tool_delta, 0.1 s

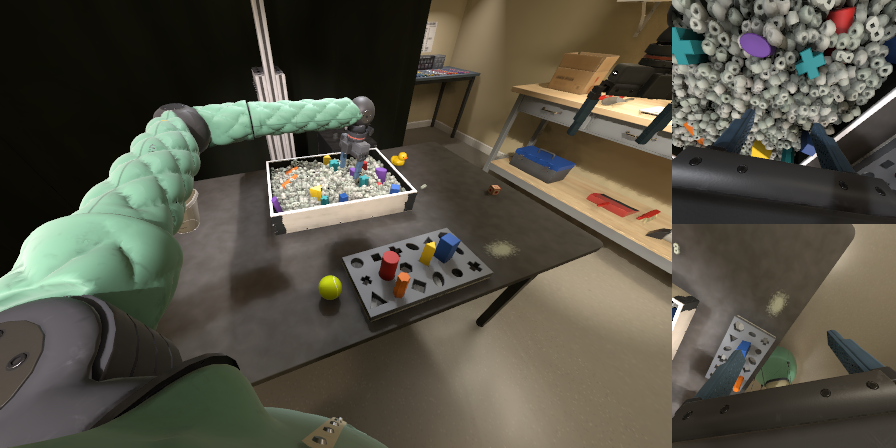R 593 189 494, 0 100 0, 91 0 -41, 110. L 50 430 771, -14 99 1, 59 9 -81, 75. Base. Head 24 42. Camera 588, 0 68 73, 100 0 0

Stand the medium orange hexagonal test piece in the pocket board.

R500501501500500500500 L495442502514484499500 B500500500
